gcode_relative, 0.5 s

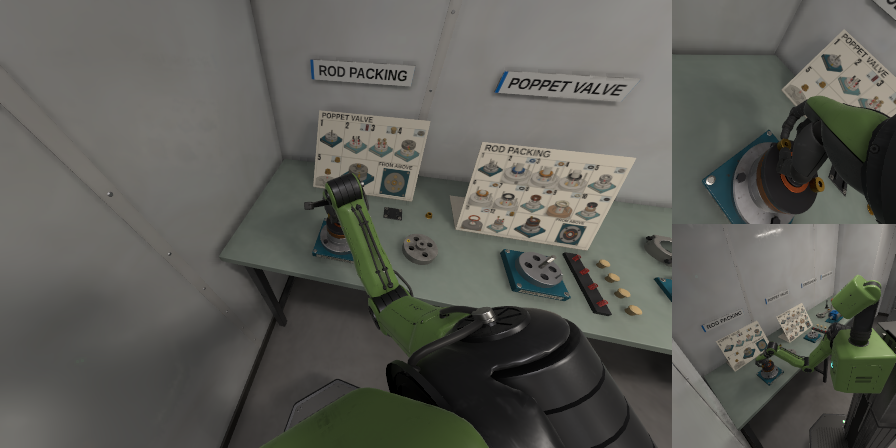R 568 -234 109, 2 0 -100, 96 -29 2, 4, tips 14 33 107, 22 60 109, 7 45 69, -10 42 62. Base. Head -26 49. Camera 119 -35 629, 60 -29 -75, -44 -90 0

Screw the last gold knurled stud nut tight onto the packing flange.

G91 G1 X0.0 Y0.0 Z0.0 A0.0 B0.0 C0.0 S7.9
M100 (thumb) 0.1 -12.1 3.7
M100 (index) -2.5 13.7 4.1
